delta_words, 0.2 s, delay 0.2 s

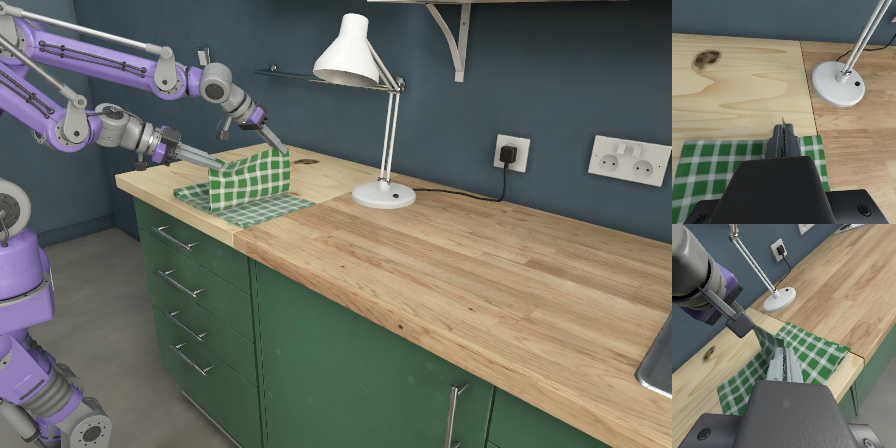R -280 318 1104, 85 44 29, 3 51 -86, 3. L -141 316 1234, 55 74 38, 71 -17 -69, 3. Camera 445, 0 39 92, 100 0 0

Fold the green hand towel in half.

R left 48 up 61 away 46 tipnear 7 ccw 6 tipright 14 close 3 L left 49 up 59 away 48 tipnear 5 tipright 6 close 3
